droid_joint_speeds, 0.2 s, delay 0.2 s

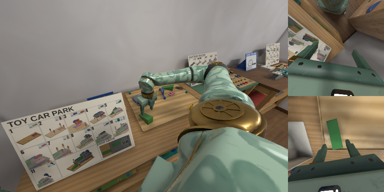R joints 75 88 -78 123 -127 96 23, 370 -415 98, 0 -1 -100, -28 -96 1, 60. L joints 124 40 -97 124 144 -105 115, 386 138 263, -1 -1 -100, -1 100 -1, 110. Torso joints 275. Base. Head -54 39. Camera 142 -70 542, 46 -63 -62, -81 -59 0

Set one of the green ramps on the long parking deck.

[-0.12, -0.05, -0.07, -0.07, 0.00, -0.19, 0.05, 0.46, 0.00, 0.00, 0.00, -0.01, 0.00, 0.00, 0.00, 0.00, 0.000, 0.000, 0.000, 0.00, 0.00, 0.00]
